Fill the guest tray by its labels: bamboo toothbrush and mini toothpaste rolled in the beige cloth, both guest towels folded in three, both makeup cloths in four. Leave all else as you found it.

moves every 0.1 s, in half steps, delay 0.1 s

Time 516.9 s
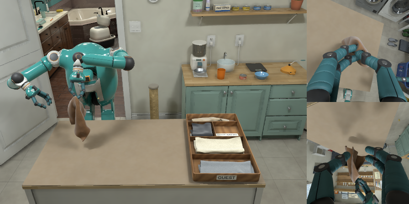C529 R321714632568571481527500596033t500474645i512524646m488525647e245706699 L377692612495582443404481481000t500503641i512490647m488498643e450662666

hold
hold
hold
hold
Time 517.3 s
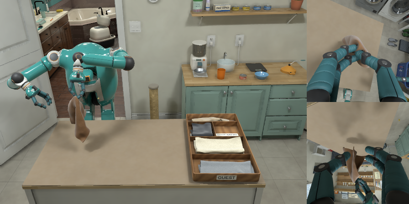C529 R321714632568571481527500596033t500474645i512524646m488525647e245706699 L377692612495582443404480481000t500503641i512490647m488498643e450662666

hold
hold
hold
hold
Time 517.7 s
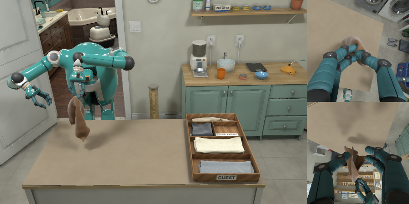C529 R321714632568571481527500596033t500474645i512524646m488525647e245706699 L377692612495582443404480481000t500503641i512490647m488498643e450662666

hold
hold
hold
hold
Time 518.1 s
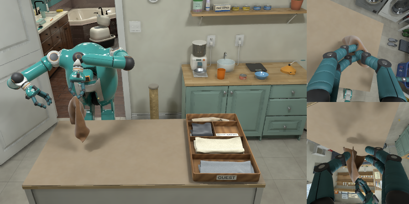C529 R321714632568571481527500596033t500474645i512524646m488525647e245706699 L377692612495582443404480481000t500503641i512490647m488498643e450662666

hold
hold
hold
hold
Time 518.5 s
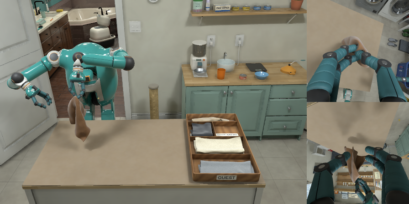C529 R321714632568571481527500596033t500474645i512524646m488525647e245706699 L377692612495582443404480481000t500503641i512490647m488498643e450662666

hold
hold
hold
R504506496500500494500
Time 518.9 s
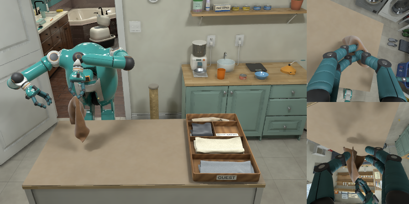C529 R321714632568571481527500596033t500474645i512524646m488525647e245706699 L377692612495582443404480481000t500503641i512490647m488498643e450662666

R510512492498500488500
R514518488496498484500
R516520486494498480500
R520524484494498476500
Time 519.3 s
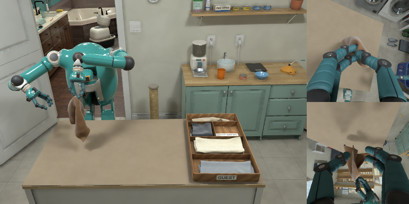C529 R323717630574564481526500597033t500474645i512524646m488525647e247713700 L377692612495582443404480481000t500503641i512490647m488498643e450662666

R520526484494498476500
R522528482494498474500
R526530480494498472500
R530530480492500470500
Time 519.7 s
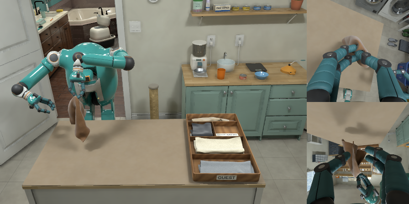C529 R328722627584550480524499597033t500474645i512524646m488525647e251721702 L377692612495582443404480481000t500503641i512490647m488498643e450662666

R532528480492500470500
R534530478492498470500
R538530477494498470500
R546530475494498470500
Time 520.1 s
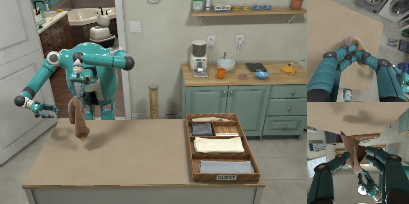C529 R335728622594528478522500597033t500474645i512524646m488525647e261733703 L377692612495582443404480481000t500503641i512490647m488498643e450662666

R554528473492498470500
R568524473494498474500
R578518475496498480500
R580510479498498488500
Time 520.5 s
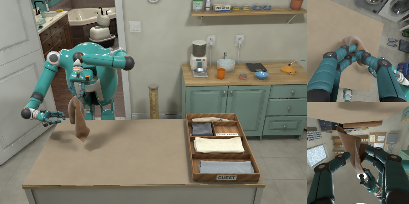C529 R347733616598506480520500598033t500474645i512524646m488525647e276741701 L377692612495582443404481481000t500503641i512490647m488498643e450662666

R574504485
R544502493
R516500500
hold
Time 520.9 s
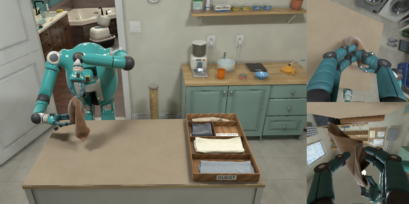C529 R362735613598500481519500598033t500474645i512524646m488525647e287742697 L377692612495582443404480481000t500503641i512490647m488498643e450662666

hold
hold
hold
hold
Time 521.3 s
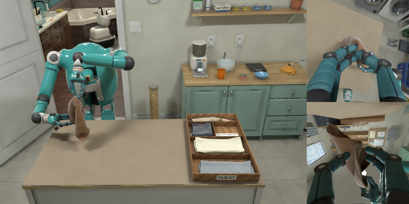C529 R362735613598500480520500598033t500474645i512524646m488525647e287742697 L377692612495582443404480481000t500503641i512490647m488498643e450662666

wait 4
Rt500501500m500499499
Rt500506499i500496499m500494498
Rt500503500i500497500m500496499
Rt500506498i500495499m500494499
Rt500499501i500501501m500501501
Rt500503500i500498500m500499500
Rt500498501i500501501m500501501
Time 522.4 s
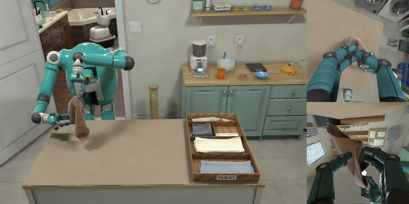C529 R362735613598500480520500598024t500479645i512521646m488520646e287742697 L377692612495582443404480481000t500503641i512490647m488498643e450662666

Rt500504500i500496500m500496500
Ri500496500
Rt500501500i500499500m500499500
Rt500509497i500493498m500493498
Rt500499500i500500501m500501500
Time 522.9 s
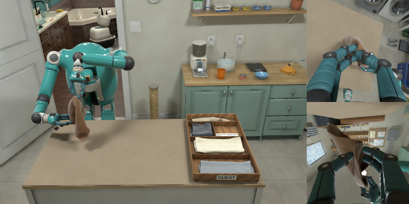C529 R362735613598500480520500598019t500482645i512518646m488518646e287742697 L377692612495582443404480481000t500503641i512490647m488498643e450662666

Rt500506499i500495499m500495499
Rt500497502i500501501m500502501
Rt500504499i500496498m500497499
Rt500501501i500496500m500498501
Rt500503501m500497501
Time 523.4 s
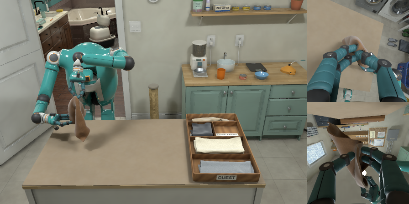C529 R362735613598500480520500598010t500486644i512513645m488514645e287742697 L377692612495582443404480481000t500503641i512490647m488498643e450662666

Ri500498501
Rt500504499i500498499m500497499
Rt500511495i500492497m500492497
Rt500515492i500488495m500488495
